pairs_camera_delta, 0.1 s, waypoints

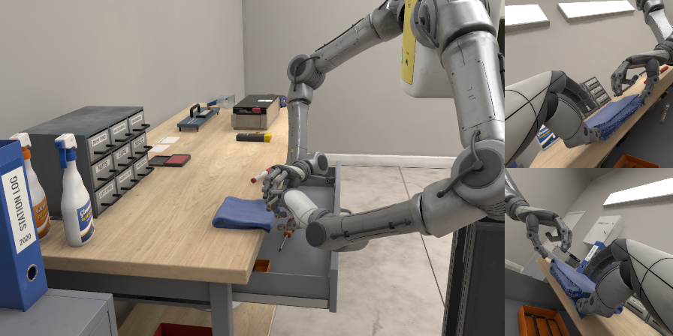R 59 91 1328, -48 79 -38, -42 -58 -70, 44, tips 14 21 134, 26 81 135, 7 81 136, -11 43 71. L 63 120 1184, -50 41 77, 42 89 -20, 36, tips 14 -25 134, 26 -77 136, 7 -77 135, -11 -44 71. Camera 688, -3 -95 -32

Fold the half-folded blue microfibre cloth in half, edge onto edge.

R: position x=-1 y=+1 z=-5 rotation rx=-0.2 ry=+0.6 rz=+0.2 grip=-1 thumb thumb_x=+0 thumb_y=+0 thumb_z=+0 ring ring_x=+0 ring_y=+0 ring_z=-2 | L: position x=-1 y=+0 z=+0 rotation rx=-0.6 ry=+0.2 rz=-0.6 grip=-1 thumb thumb_x=+0 thumb_y=+0 thumb_z=+0 index index_x=+0 index_y=+1 index_z=+0 middle middle_x=+0 middle_y=+0 middle_z=+0 ring ring_x=+0 ring_y=+0 ring_z=-1
